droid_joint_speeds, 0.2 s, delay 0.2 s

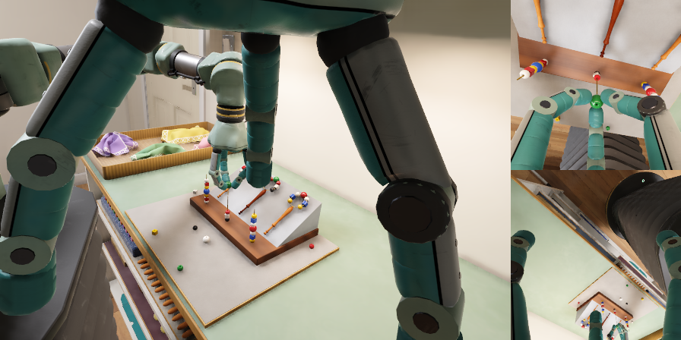R joints 120 42 -78 122 -99 129 96, 330 -170 360, 0 0 -100, -57 82 0, 142, tips 0 -82 147, 71 41 147, -71 41 147. L joints 100 61 -102 113 -119 103 -6, 440 328 134, 0 0 -100, 91 -42 0, 13, tips 0 15 146, 12 -7 146, -12 -7 146. Torso joints 332. Base. Camera 299 -282 448, 29 87 -41, 95 -29 7

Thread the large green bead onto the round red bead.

[0.00, 0.00, 0.00, 0.00, 0.00, 0.00, 0.00, 0.00, 0.000, 0.000, 0.000, 0.000, 0.000, 0.000, 0.000, 0.000, 0.000, -0.04, 0.00, 0.00, 0.02, -0.02, -0.03, 0.03, 1.00, 0.000, 0.000, 0.000, 0.000, 0.000, 0.000, 0.000, 0.000, 0.000, 0.000, 0.000, 0.000, 0.00]
